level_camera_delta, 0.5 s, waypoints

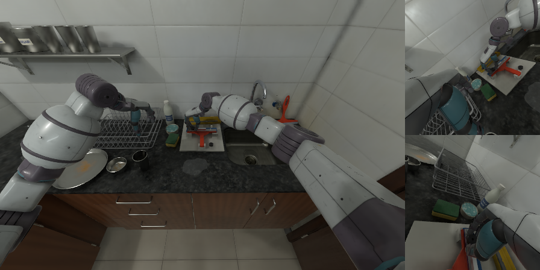R -62 569 708, 0 100 0, -86 0 51, 23, tips 21 36 154, 34 79 155, 9 80 155. L -273 400 507, 0 100 0, -26 0 -97, 86, tips 21 -5 153, 30 -111 155, 6 -112 154. Base. Head 0 42. Camera 644, 0 67 74, 100 0 0

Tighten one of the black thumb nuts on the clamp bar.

R500500500500500500482t501506498i499496499m500498499 L500498500500500499501t500500500i500500500m500500500 B499500500
